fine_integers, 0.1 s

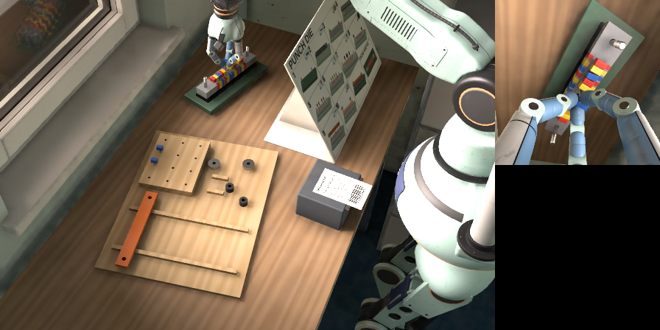R 630 -199 97, -1 0 -100, 96 -30 -1, 5, tips 0 -8 146, 10 6 146, -11 6 146. Base. Camera 85 963 1149, 25 -61 -75, -92 -40 1
63005,-19944,9652,-25238,-18609,53,519,0,-804,14614,1009,605,14579,-1051,574,14627,0,0,0

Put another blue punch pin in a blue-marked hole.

63111,-20099,9205,-25242,-18610,44,0,0,-616,14509,217,464,14199,-199,368,14231,-1,-1,0
